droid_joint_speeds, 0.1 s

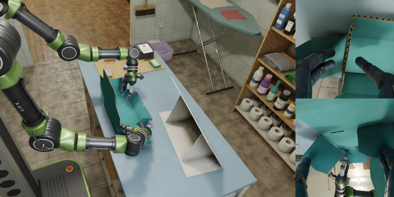R joints 17 2 75 70 -53 161, 536 -148 67, 11 86 -50, -99 14 1, 126, tips 0 -75 146, 12 76 146, -12 75 146. L joints -5 32 49 41 -94 99, 573 102 65, -31 0 -95, -1 -100 0, 37, tips 0 29 145, 12 -26 147, -12 -25 146. Torso joints 745. Base. Camera 204 -879 1025, 34 64 -69, 91 -42 6

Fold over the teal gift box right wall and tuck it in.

[0.00, 0.00, 0.00, 0.00, 0.00, 0.00, 0.06, 0.000, 0.000, 0.000, 0.000, 0.000, 0.000, 0.000, 0.000, 0.000, 0.00, 0.00, 0.00, 0.00, 0.00, 0.00, 0.67, 0.000, 0.000, 0.000, 0.000, 0.000, 0.000, 0.000, 0.000, 0.000, 0.000, 0.000, 0.000, 0.00]
